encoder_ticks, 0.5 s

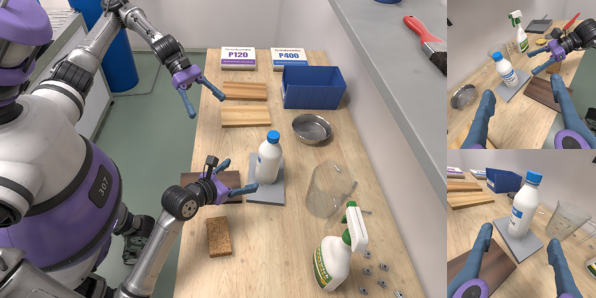R joints 41 17 -46 109 -154 53 20, 565 29 137, 69 64 -33, 68 -73 0, 100. L joints 144 72 -134 132 91 -27 18, 465 196 256, 61 -62 -49, -71 -71 0, 100. Torso joints 248. Camera 532 -440 779, -2 66 -75, 100 3 0
2516,2245,1520,3291,294,2651,2272,100,3684,2870,524,3547,3084,1742,2249,100,248

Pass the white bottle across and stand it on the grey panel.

2551,2285,1532,3369,345,2754,2299,100,3684,2870,524,3547,3083,1742,2250,100,249
